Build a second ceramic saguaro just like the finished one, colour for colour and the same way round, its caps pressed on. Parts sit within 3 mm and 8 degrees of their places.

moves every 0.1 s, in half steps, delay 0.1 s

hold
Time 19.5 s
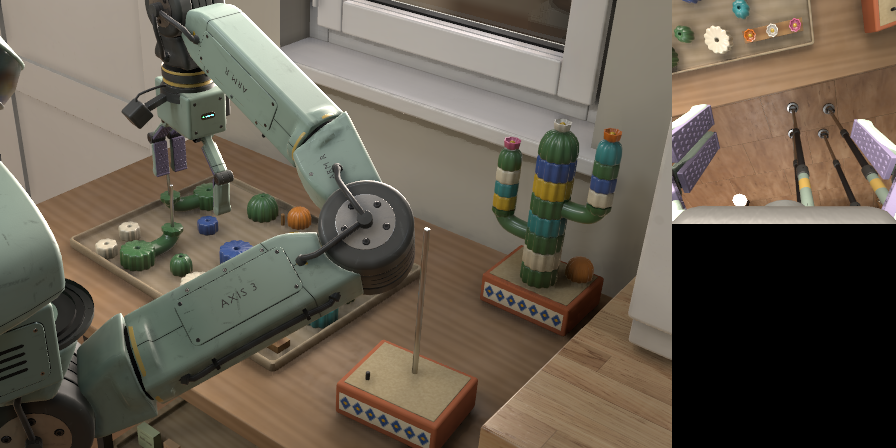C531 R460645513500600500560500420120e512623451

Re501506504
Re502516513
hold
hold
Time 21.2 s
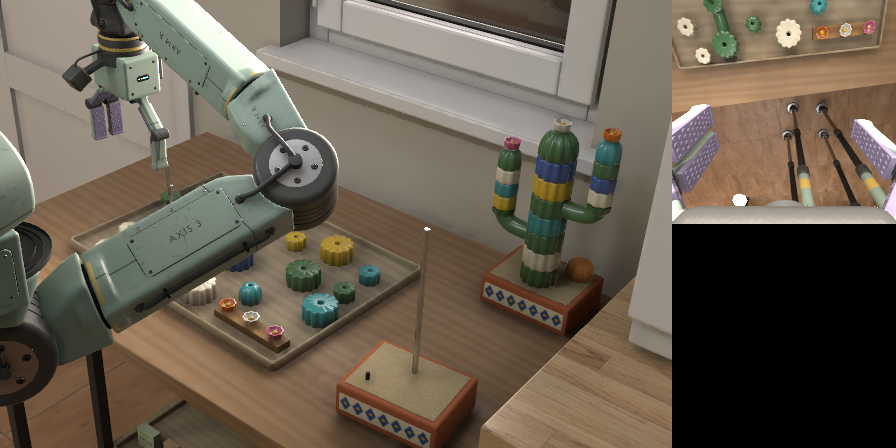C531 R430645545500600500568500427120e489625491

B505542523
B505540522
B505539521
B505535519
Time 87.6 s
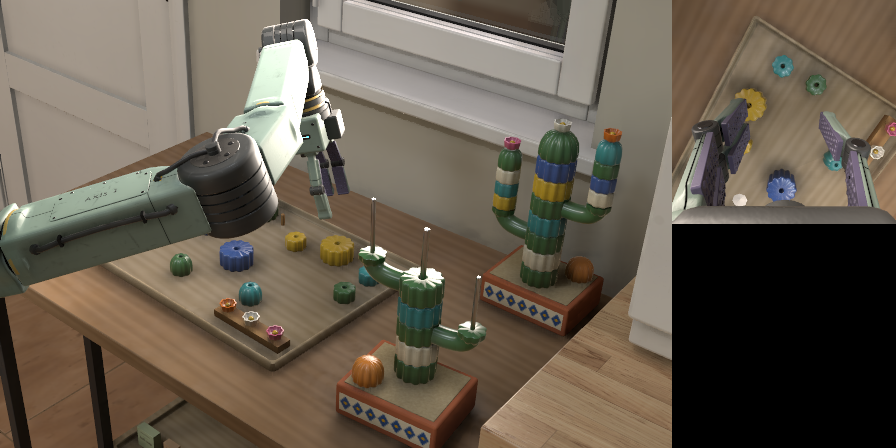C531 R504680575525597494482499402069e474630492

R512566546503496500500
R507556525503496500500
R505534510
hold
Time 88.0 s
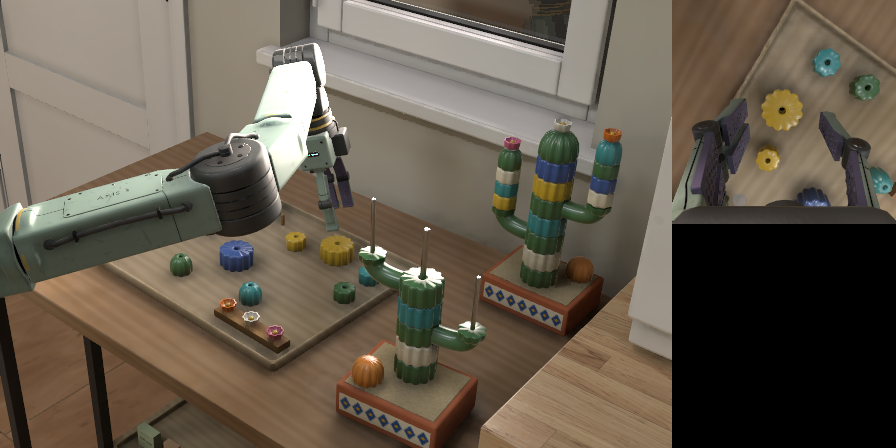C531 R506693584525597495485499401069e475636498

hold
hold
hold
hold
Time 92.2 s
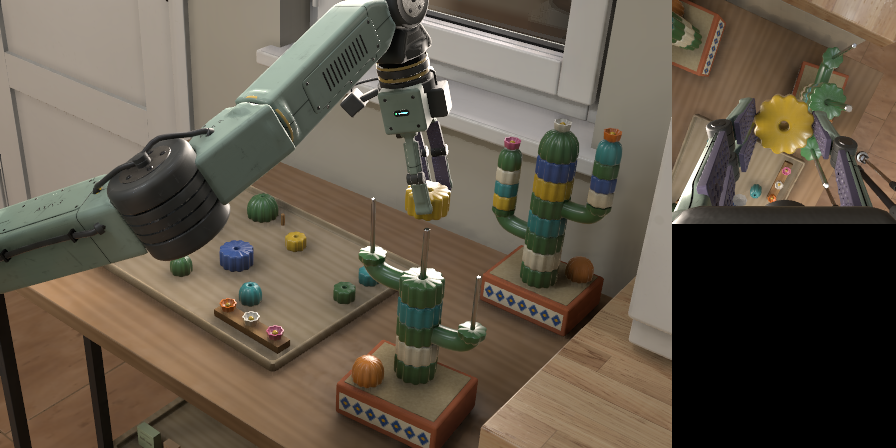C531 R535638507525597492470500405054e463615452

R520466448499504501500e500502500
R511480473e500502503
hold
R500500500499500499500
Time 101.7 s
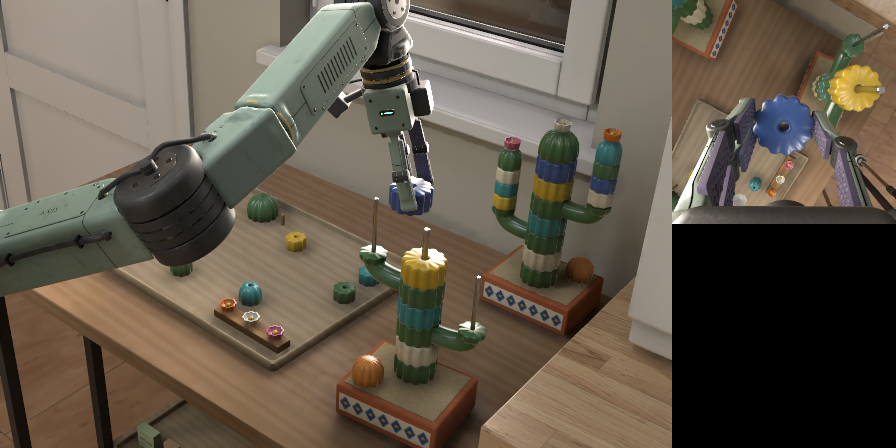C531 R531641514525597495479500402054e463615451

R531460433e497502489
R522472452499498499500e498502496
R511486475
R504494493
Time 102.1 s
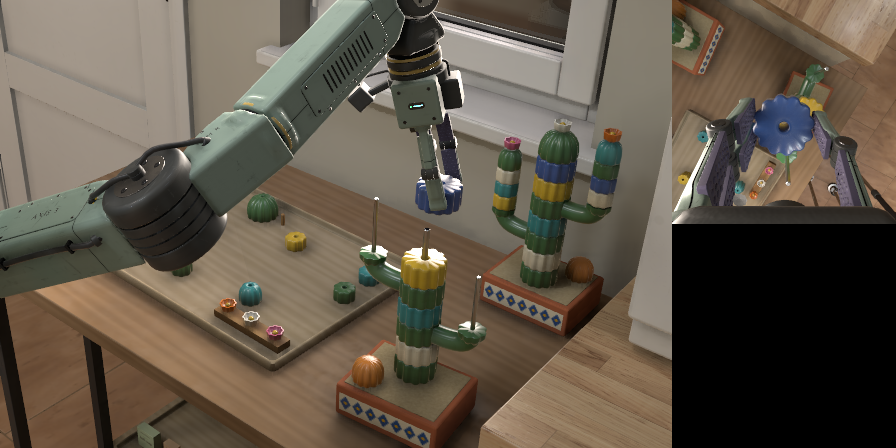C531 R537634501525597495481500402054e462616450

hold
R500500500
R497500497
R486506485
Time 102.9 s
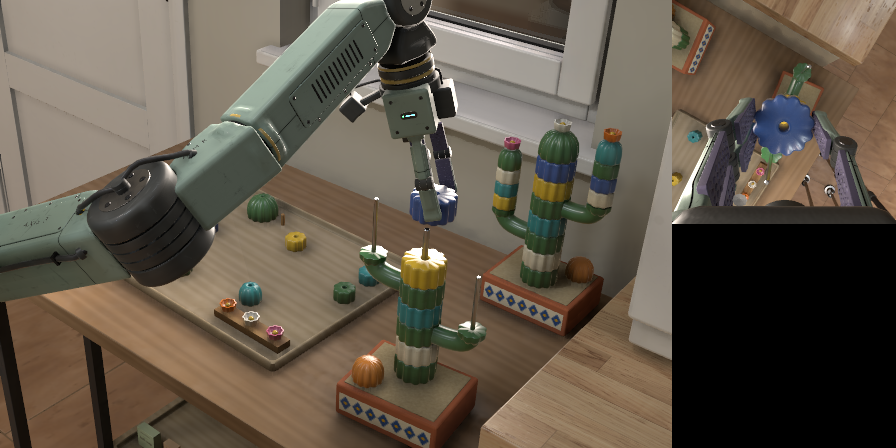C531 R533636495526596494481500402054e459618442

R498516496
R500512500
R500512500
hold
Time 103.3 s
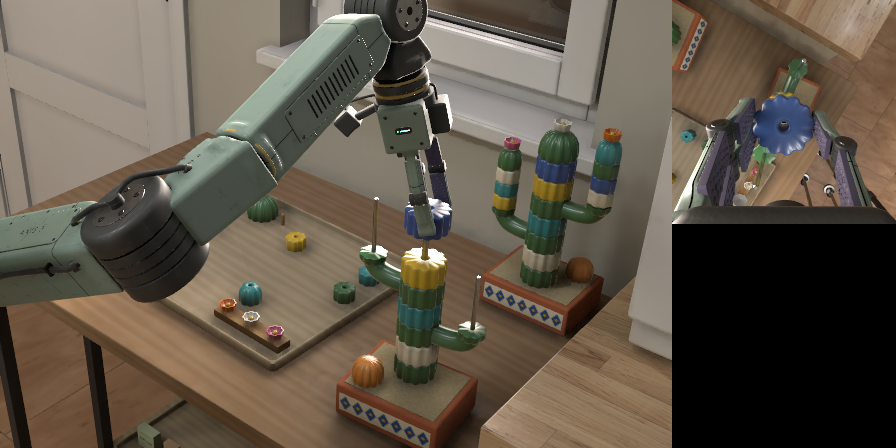C531 R532639495526596494481499402054e459619440

R500502500
hold
hold
R500520500
R500540500
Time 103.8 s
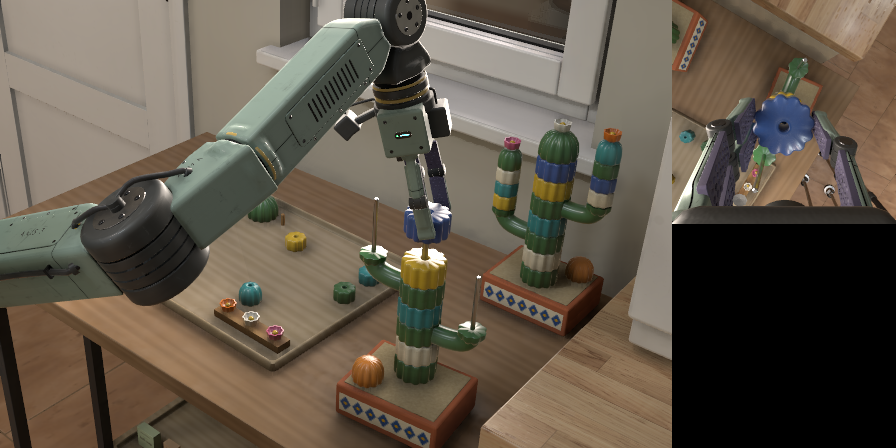C531 R532640495526597494481499402054e459619440

R500542500
R500532500500500500515
R499518499
hold
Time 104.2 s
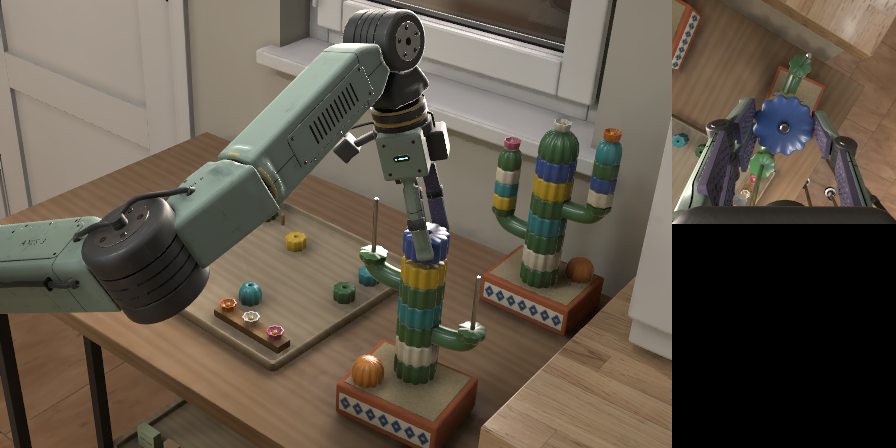C531 R532649495526596494481499402057e459624437

hold
hold
hold
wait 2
R494478503
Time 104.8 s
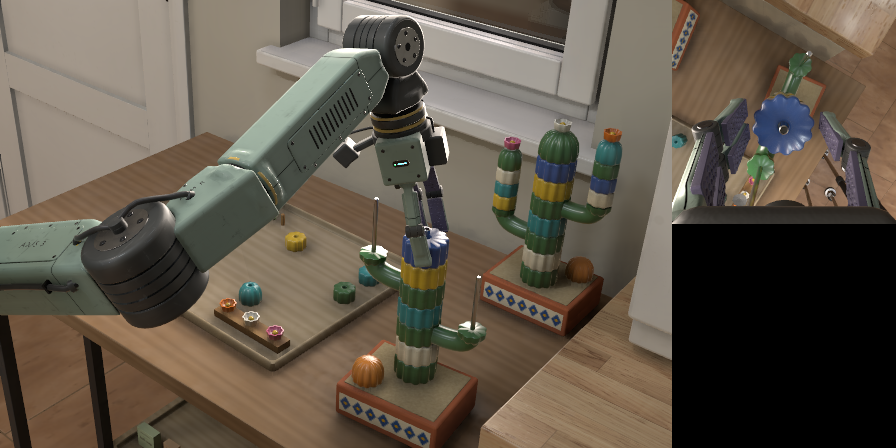C531 R532649494526597494481499402069e459624437

R486456509500500500480
R481442521500500503500
R479440535502498504500
R480456552500498506500
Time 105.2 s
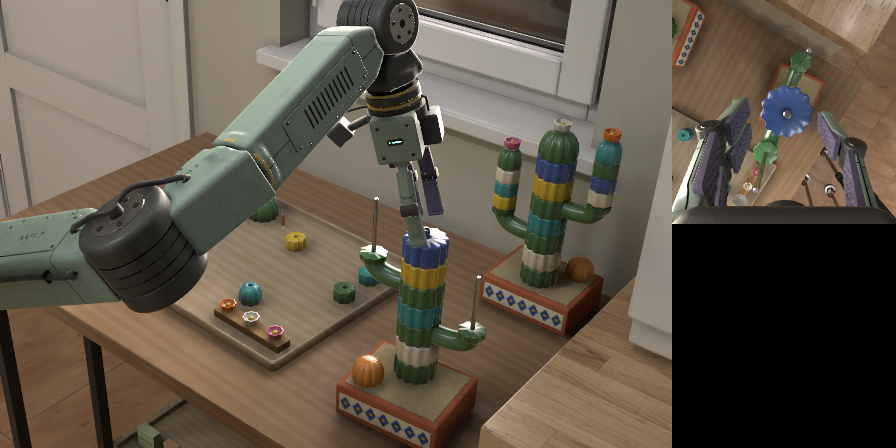C531 R529640497524597495481499402058e459618442

R482478565500498506500
R485506583500498506500
R487526596502498504500
R490544601502498504500
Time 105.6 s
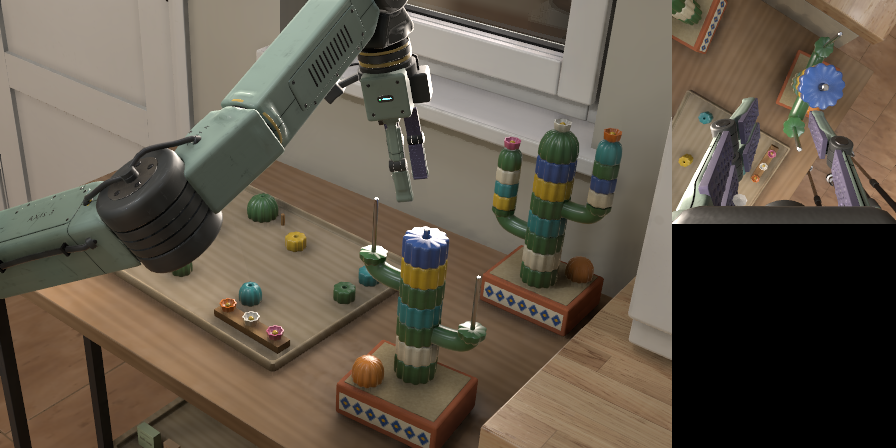C531 R526636510521598495482499402049e462615450

R492552598502498507500
R492558595502498507500
R486560593502496507500
R479560592503496506500
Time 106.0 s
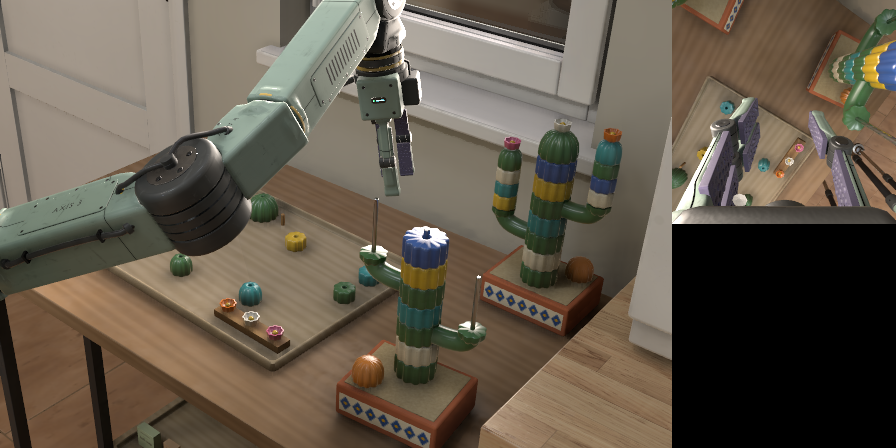C531 R523648534516599496484499401049e470621466

R475560591503498506500
R469560588502498504500
R468560584502498504500
R459560581502496507500
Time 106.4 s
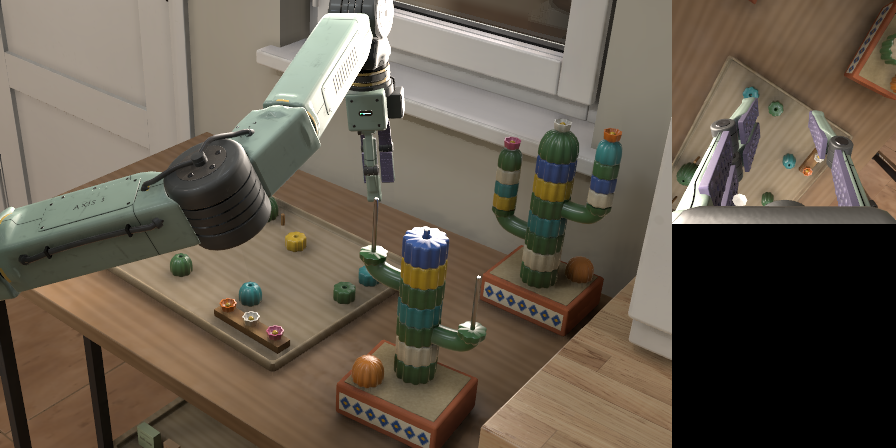C531 R519660551512599497486499401049e473625475

R453560582502496507500
R447558576503498506500
R444558574502498507500
R440560573502498507500
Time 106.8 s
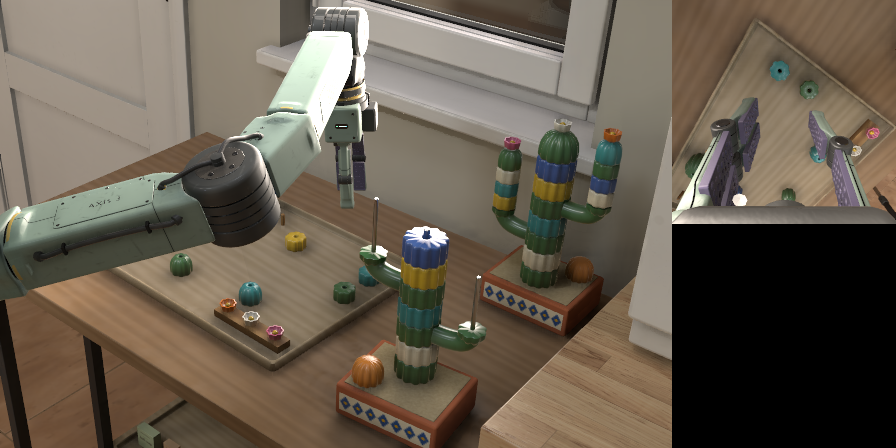C531 R507674570507600499488500401049e475633489

R441560571502498507500
R443560570503496506500
R445560567503496506500
R455554553500498506500
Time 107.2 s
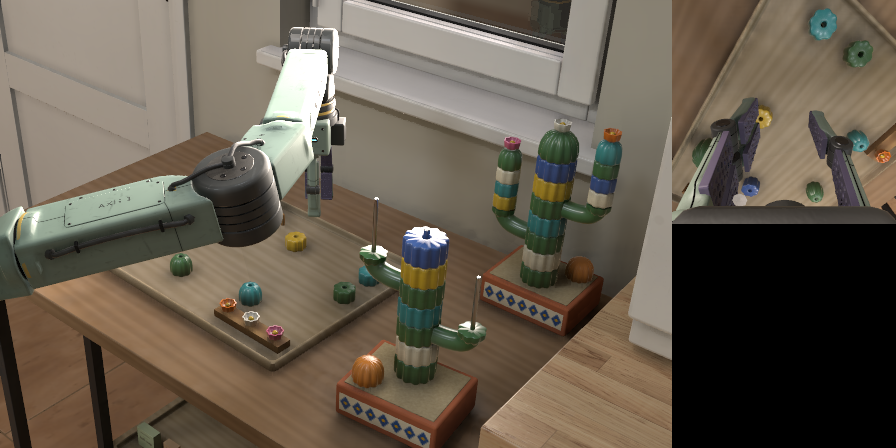C531 R495687585503600499490500400049e475639499

R469540534
R484522518501500501500
R495506506
hold
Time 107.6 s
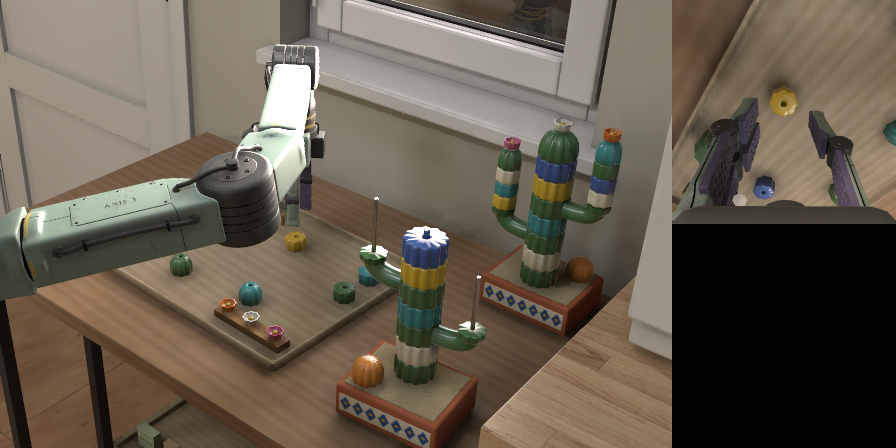C531 R489694592500600499491499400049e475642503

R501500499
R501504499
R501518499
R504532498
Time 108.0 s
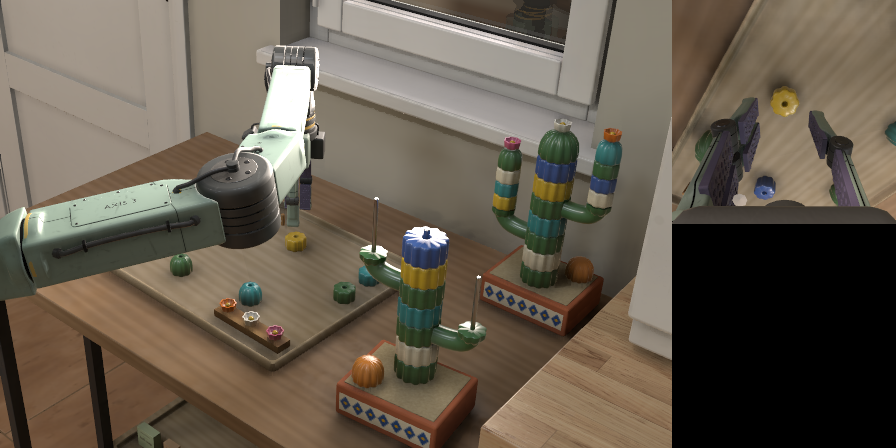C531 R489695592500600500491500400049e475642503

R504546498e504528496
R501550499e504532496
R499540499
R499530499500500500479
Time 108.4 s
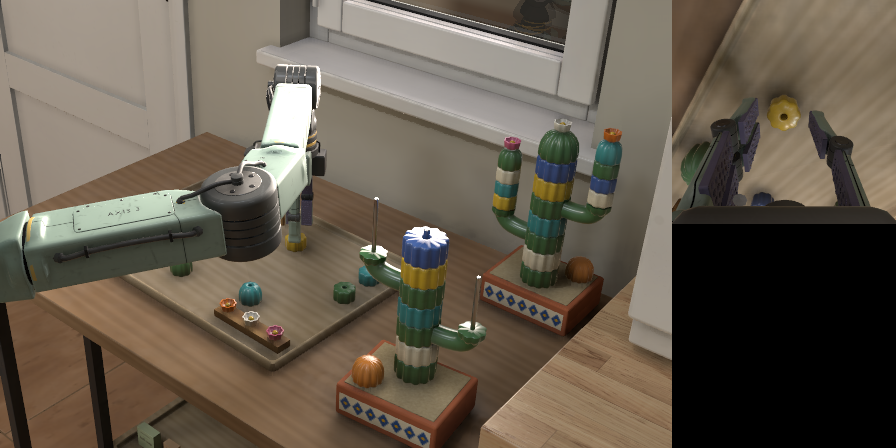C531 R489705591500600500491500400049e476649502

R500514500
R501508501
hold
hold
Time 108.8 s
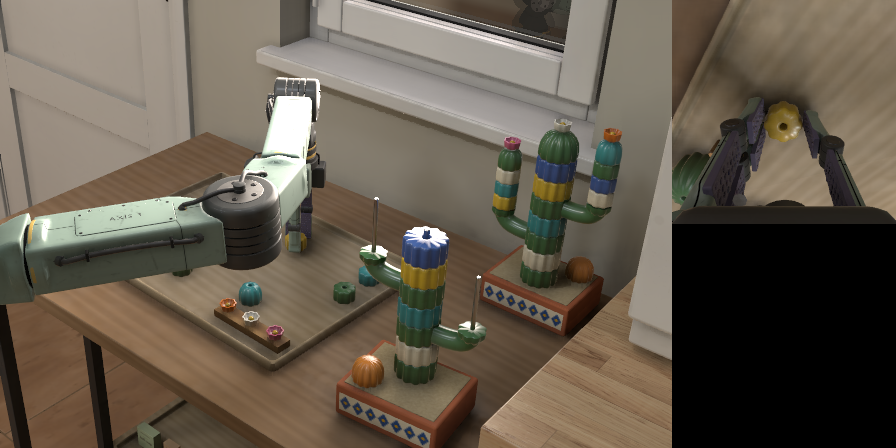C531 R490707591500600500491500400034e476650502

hold
hold
R506480497
R517458491
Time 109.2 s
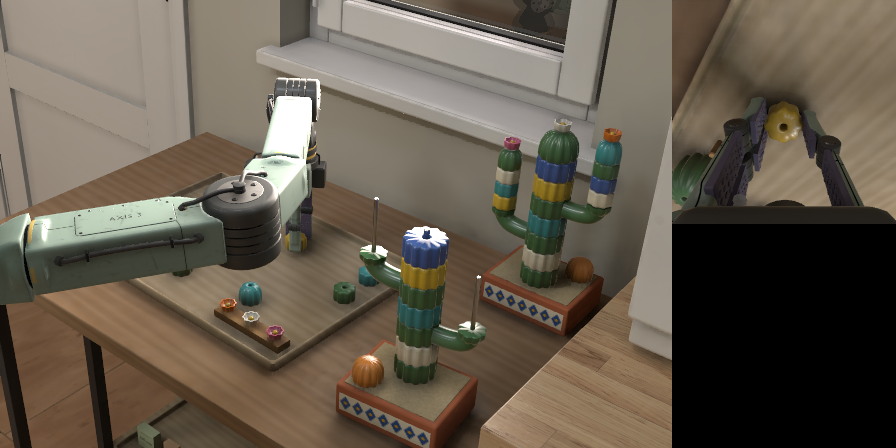C531 R490707591500600500491500400034e476649502

R538440475500504500500
R559436464500508500500
R576440455500510500500
R582448450499510501500
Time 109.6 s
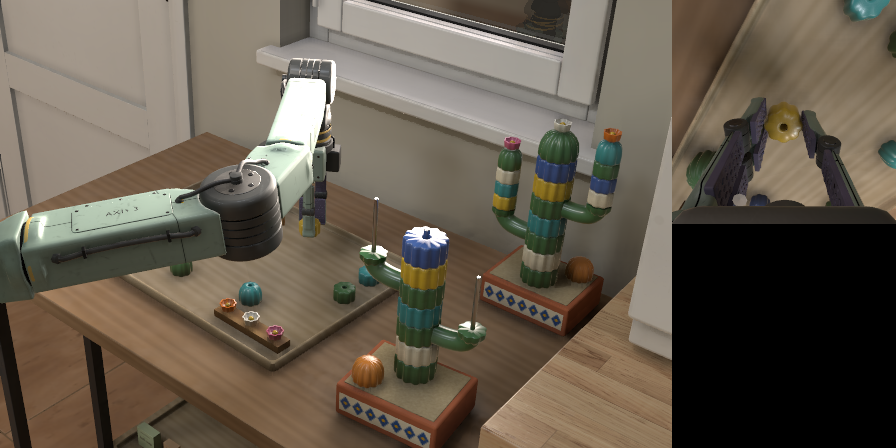C531 R499695586500600500487500401034e476643498

R588452447500510500500
R589456446500510500500
R589460446499510499500
R589462443499510499500
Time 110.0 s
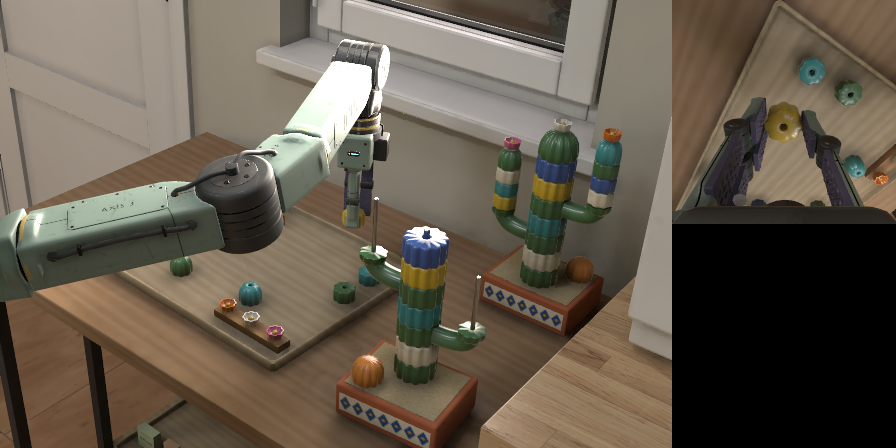C531 R518685574499600500480500402034e475638497

R583462440500510497500
R579462434500512497500
R574460427499512499500
R565460422499510499500
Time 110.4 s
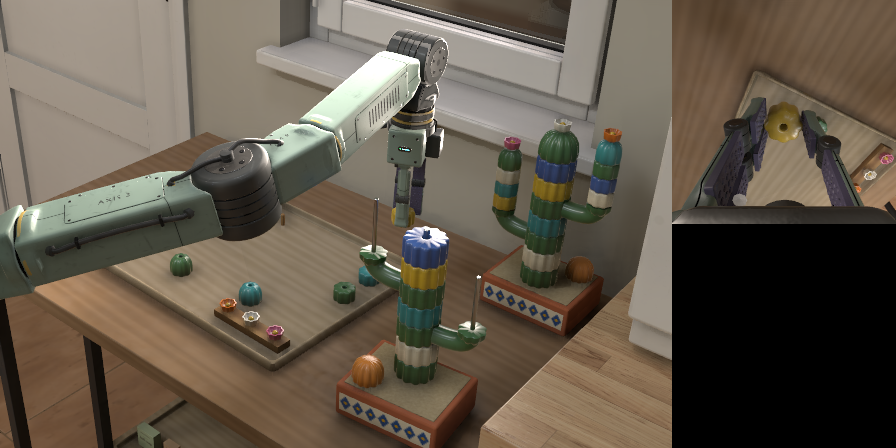C531 R534677562500600500473500404034e475635497

R558458412499510499500
R549458410499510499500
R539458403500512500500
R529458402500512500500
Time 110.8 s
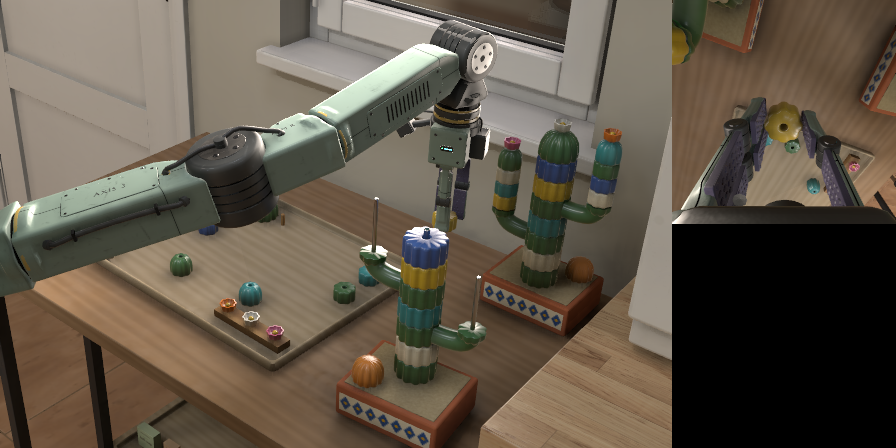C531 R548667542500600500464500407034e473630496

R520460397499510499500
R513460396499510499500
R505462396500510500500
R497464395500510500500
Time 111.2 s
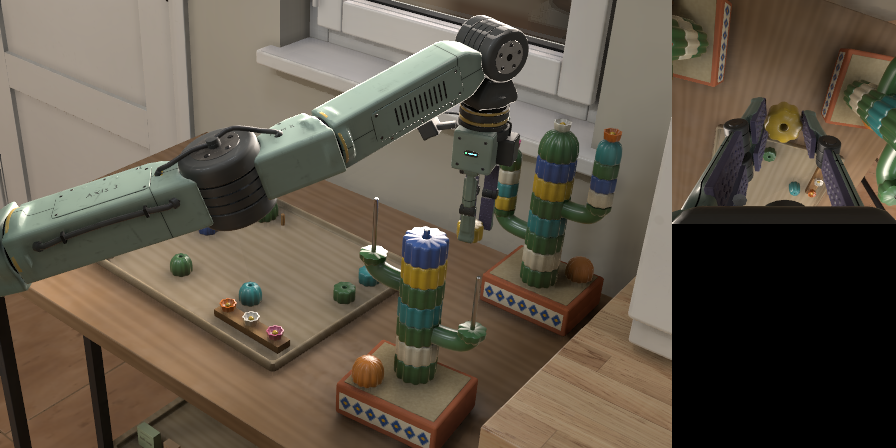C531 R552659520500600500457500410034e473626483

R496464391500512500500
R496462394499512501500
R496464397499510501500
R496466402500510500500
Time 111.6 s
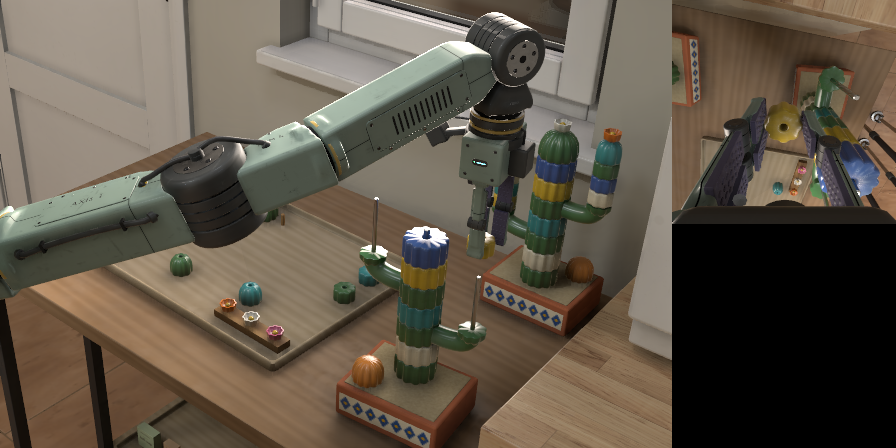C531 R551651497500600500450500414034e470622469

R497472414500508500500
R498480434499506501500
R498490466
hold
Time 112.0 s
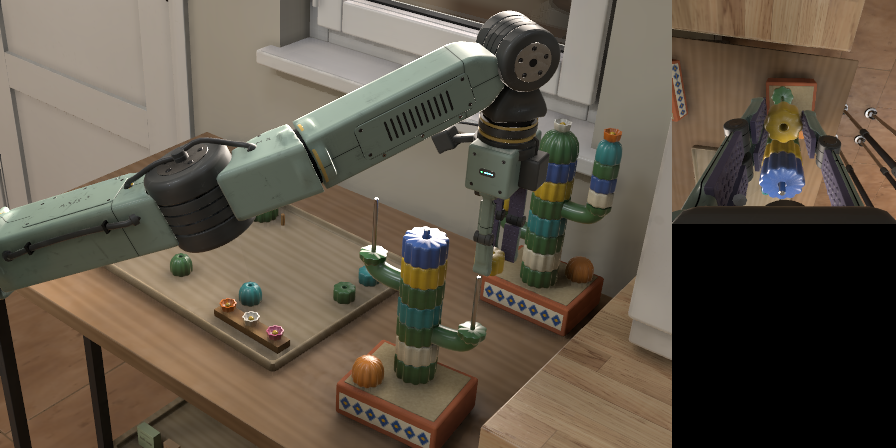C531 R550645480500600500445500416034e469619465

R500500500
hold
R500500503
R495506514
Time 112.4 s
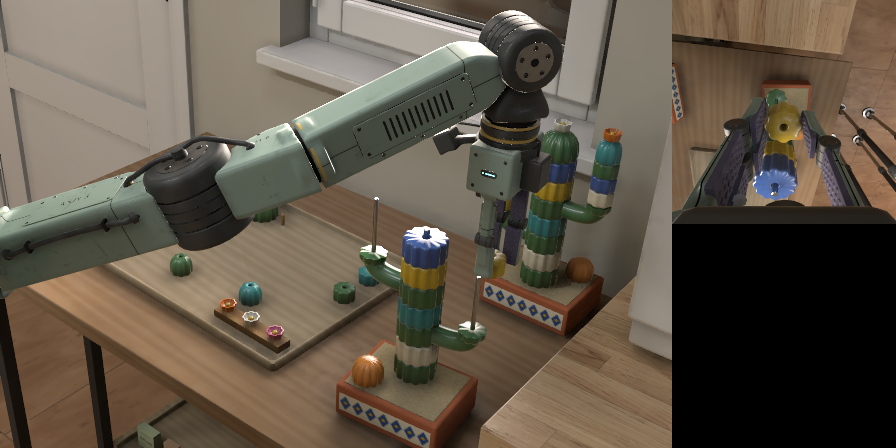C531 R550645480500600499445499416034e469619465

R490512523
R491516522
R494516516
R496518510
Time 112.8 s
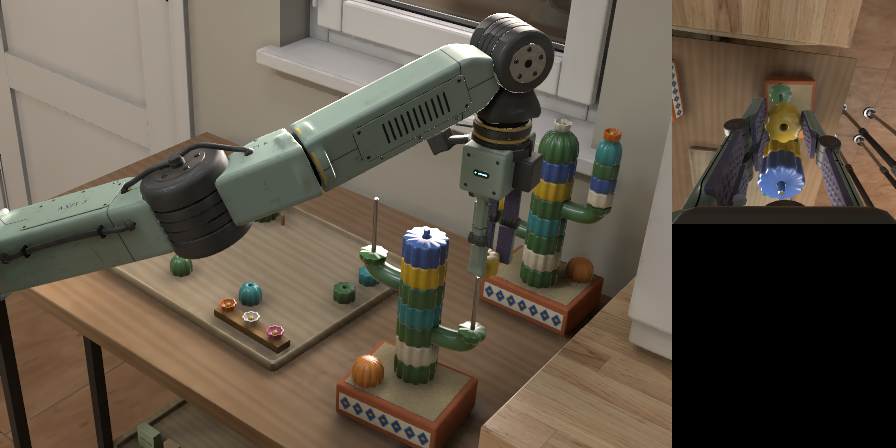C531 R549648484500600499445499416034e468621461

R499516501
R499514499
R500512500
hold
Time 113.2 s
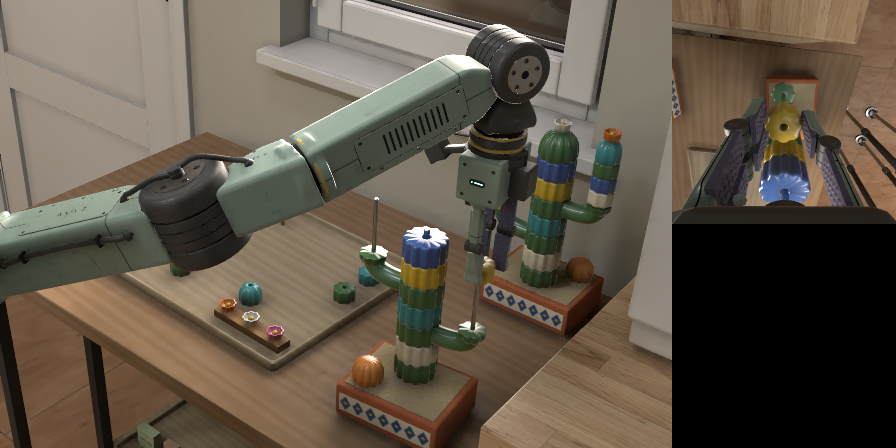C531 R548651484500600499445499416034e468622458

R500502500
hold
hold
R500522500
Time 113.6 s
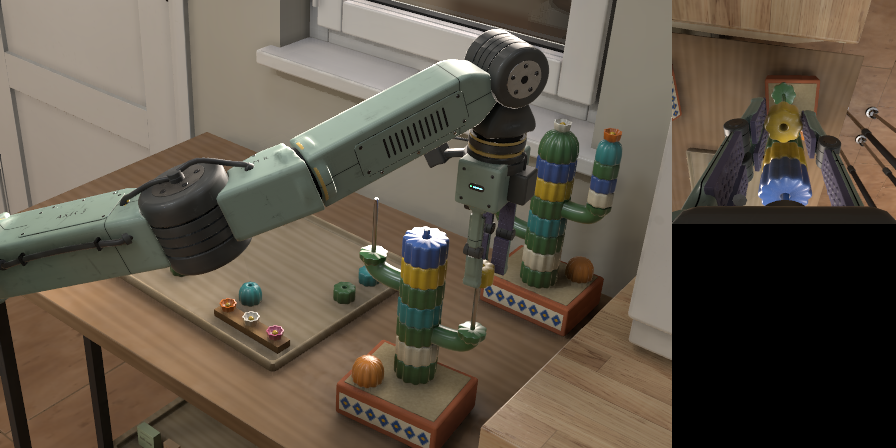C531 R548652484500600499445499416034e468623458

R500546497
R500564497
R499570499
R499558499
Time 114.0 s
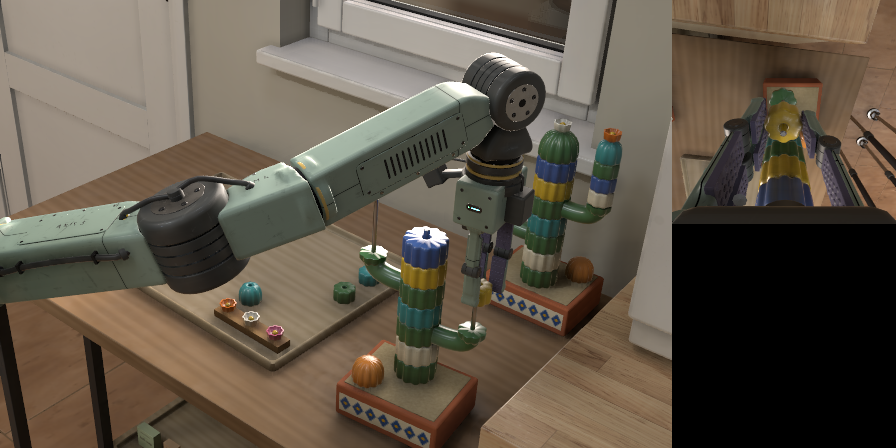C531 R548662484500600499445499416034e468629452

R500542497500500500515
R500520500
hold
hold
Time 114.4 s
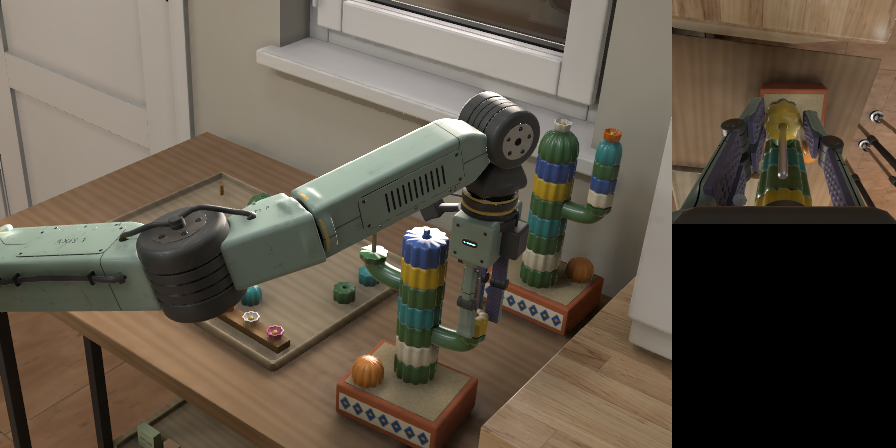C531 R548670484500600499445499416044e468631449

hold
hold
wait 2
R514484494
R526470489
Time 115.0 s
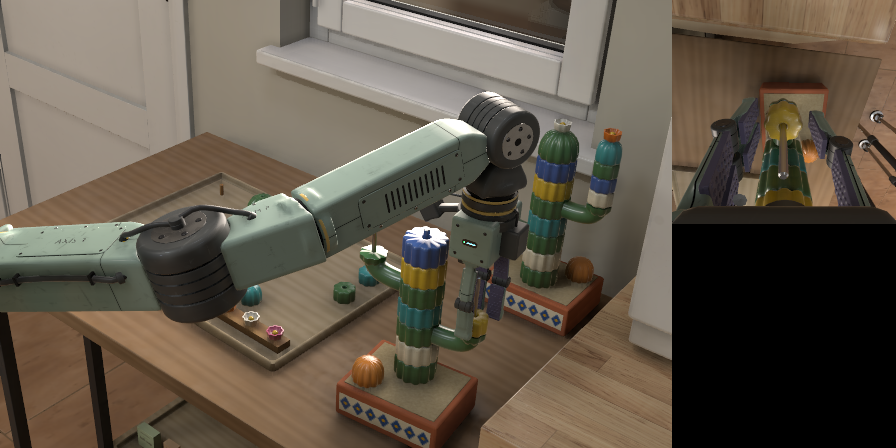C531 R548669484500600499445499416049e469631451

R535462497500498497500
R537466509498496496500
R530478530498496496500
R523490553497496494500
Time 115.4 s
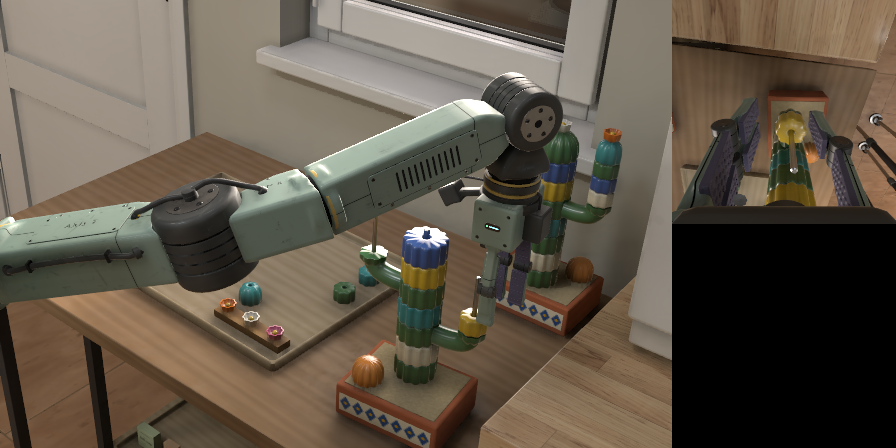C531 R556662484501600499446500416049e472628465

R515506576495494493500
R505520593495492493500
R495532601495492493500
R490534601497492494500
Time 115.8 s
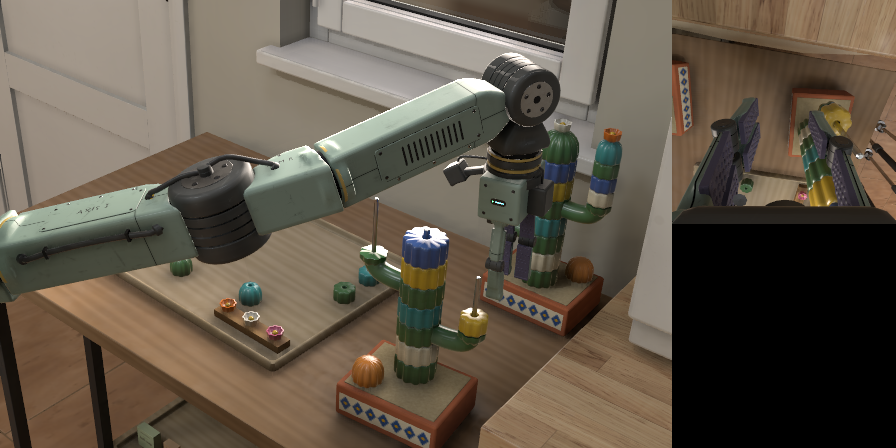C531 R558663498505600497450500413049e473628472

R483534600497492494500
R474536598498492493500
R465538595498492493500
R459536590498492493500
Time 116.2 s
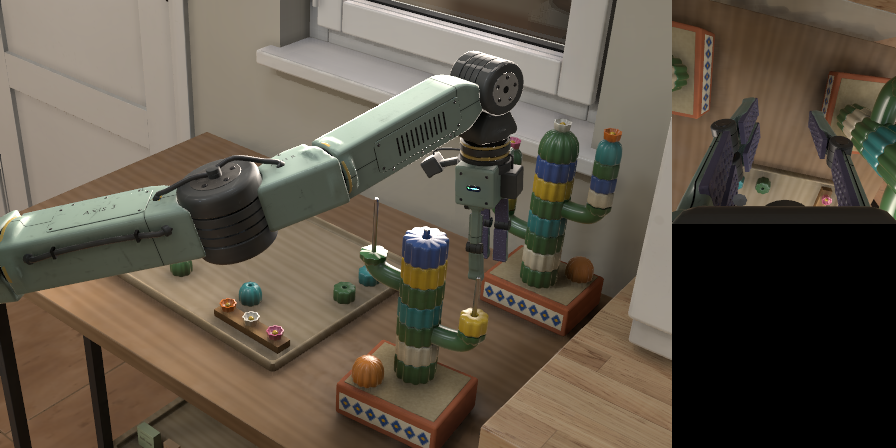C531 R553672522510599494456500410049e475632476

R454536587498492493500
R446536584497492494500
R439534582497492494500e503516508
R435534581498492493500
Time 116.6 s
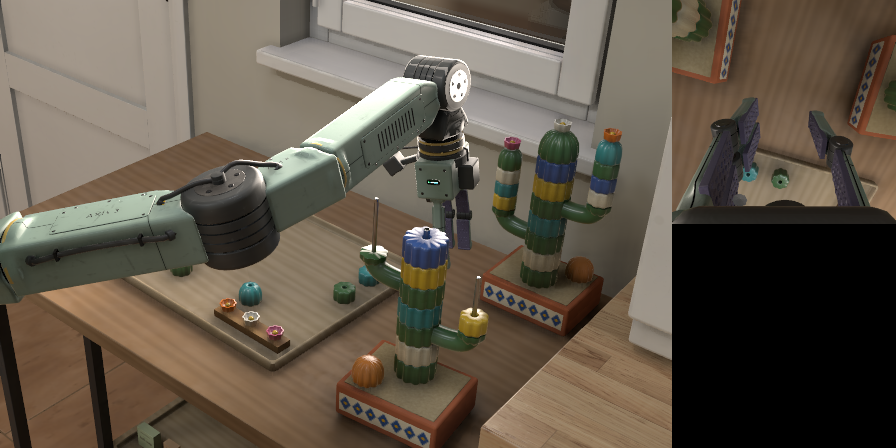C531 R543680541516598492461499408049e476634478

R436534574498492493500
R432536573500492494500
R434534570498494496500
R438534566498494496500
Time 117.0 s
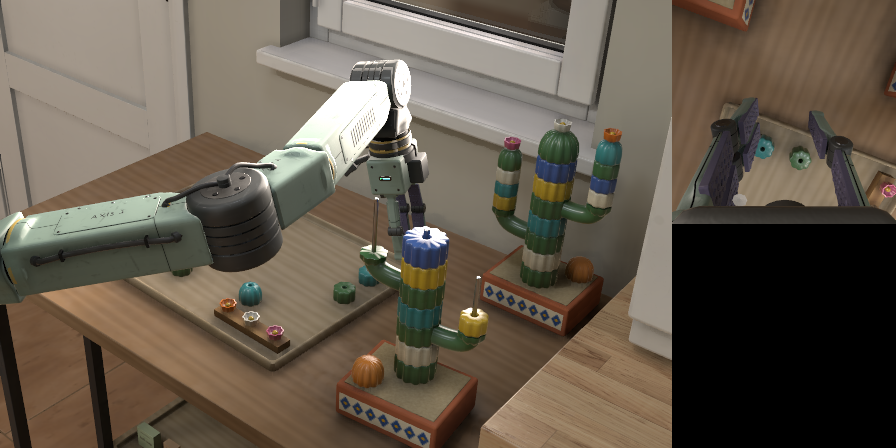C531 R528687557521597492466500406049e476636482

R456532549498494496500
R469528534500496497500
R482516516
hold
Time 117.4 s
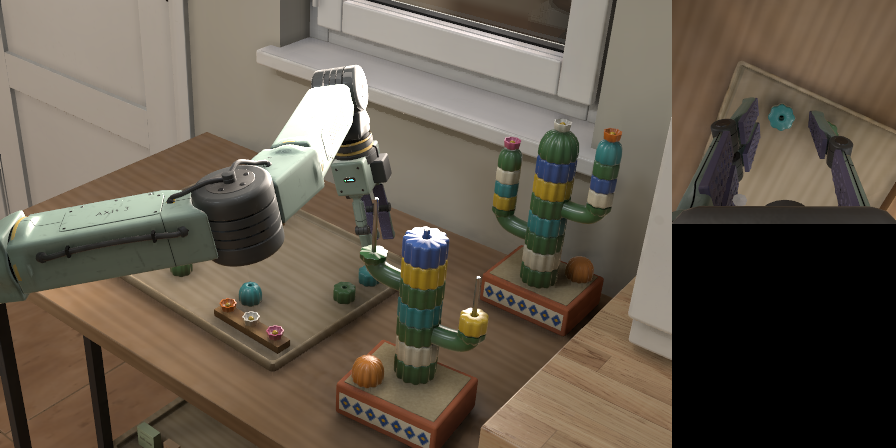C531 R519694567525597492469500405049e476638486

R500500500
hold
R500504500500498500500
R501518499500494500500
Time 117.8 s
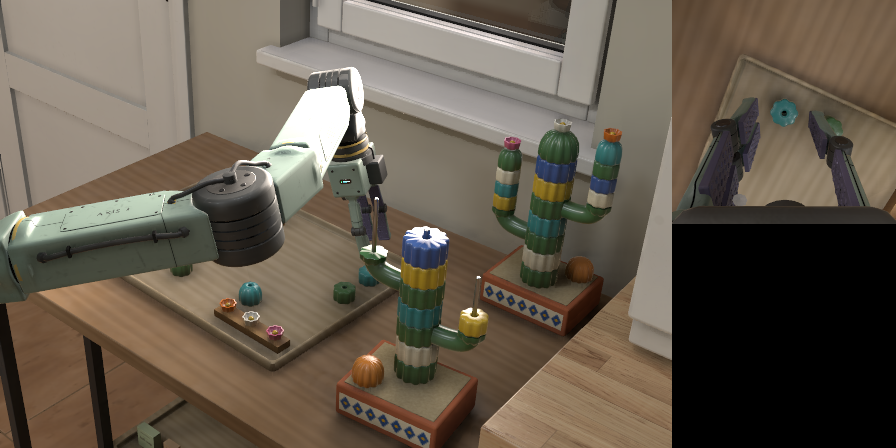C531 R519694567524597492469500405049e476638486

R501534499500490500500
R503546500500490500500
R503546500500492500500
R500540500
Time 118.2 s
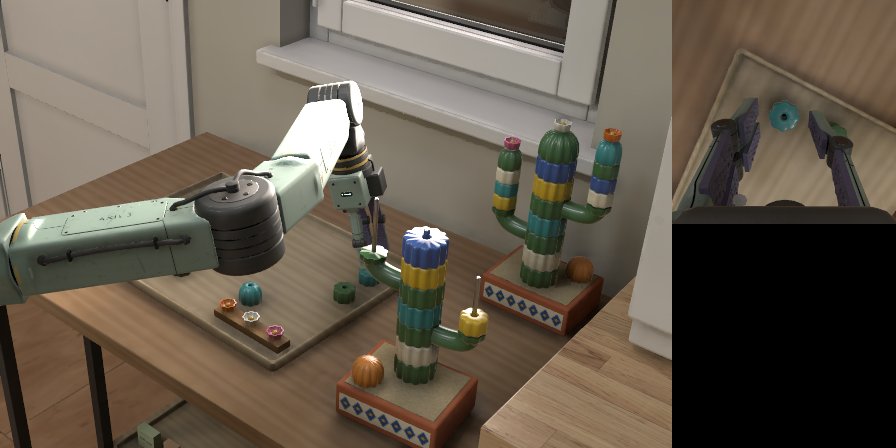C531 R520701567525597493475500403049e477642485

R500530500500498500479
R500516500
R500506500
hold
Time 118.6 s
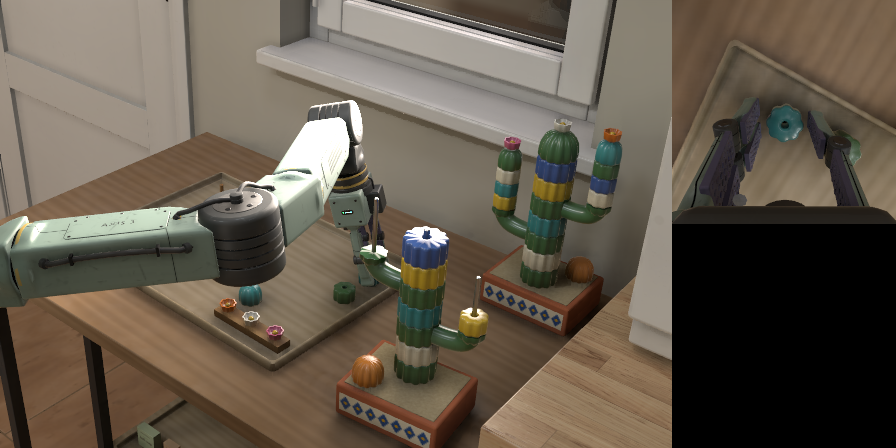C531 R520707567525597494477500403040e477644484

hold
hold
hold
hold
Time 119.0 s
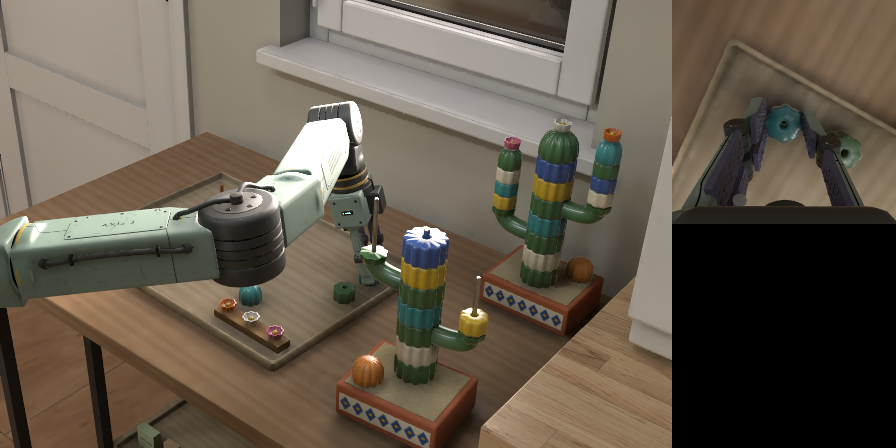C531 R520707567525597494477500403034e477644484

R503482497
R508460491
R521436476500502500500
R535428461500504500500
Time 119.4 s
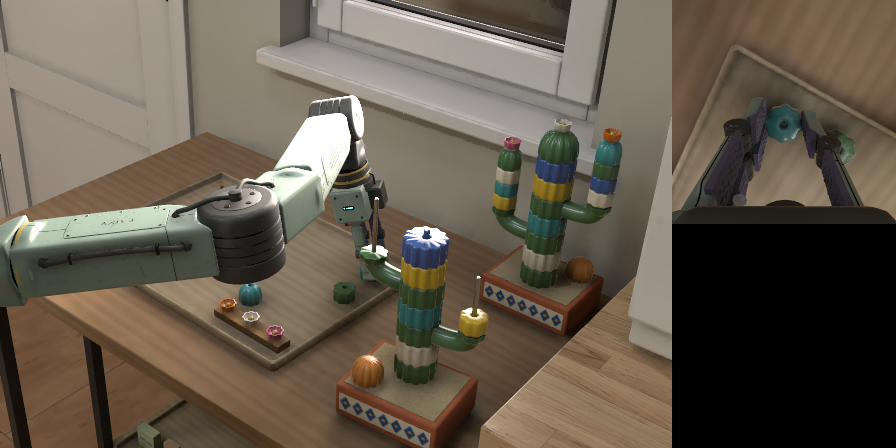C531 R521701565525597494477500403034e477640483

R547428448500506500500
R555432442500506500500e494478473
R559438435500506500500
R560444433499506499500
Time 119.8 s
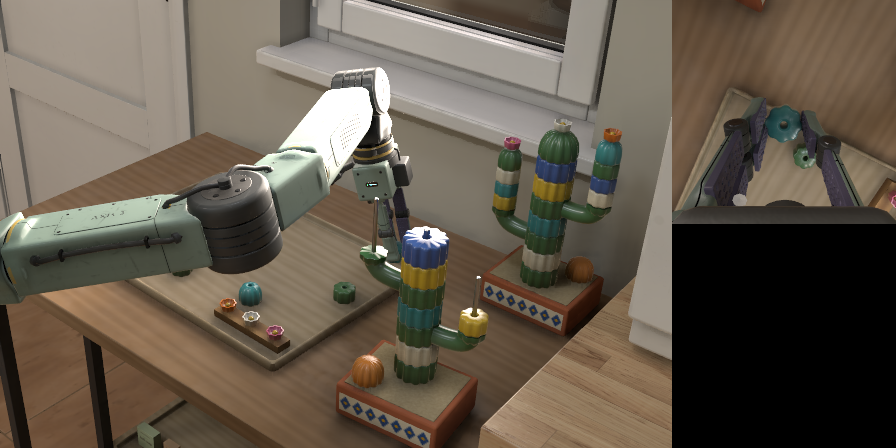C531 R530688556524597493473500404034e476636479

R559444429499506499500
R551446428499506499500
R546446423500506500500
R540446420500506500500
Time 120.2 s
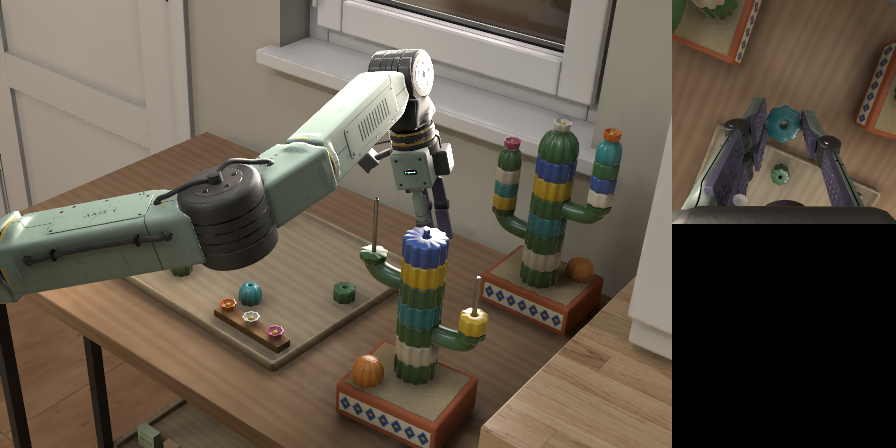C531 R543674539524597492469500405034e474630472

R532444416
R524444414499504499500
R517444410499506499500
R510446412500506500500
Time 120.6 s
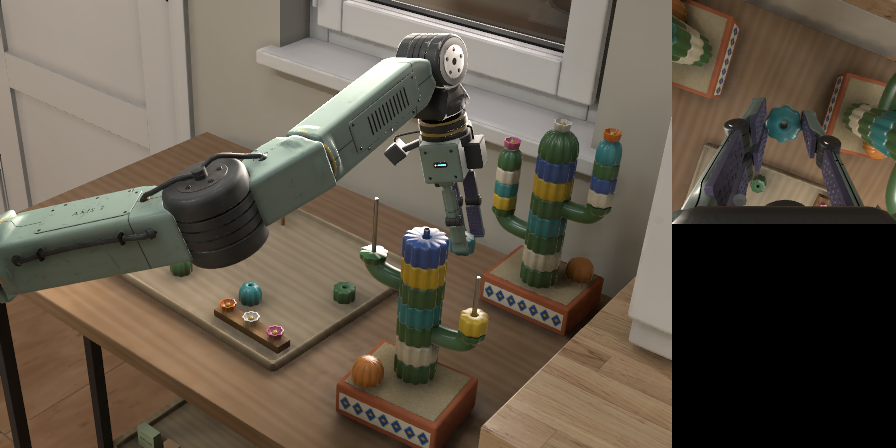C531 R550662520524597491465500406034e471625464

R504446409500506500500
R498448409499506501500
R497448408499506501500
R497450414500506500500
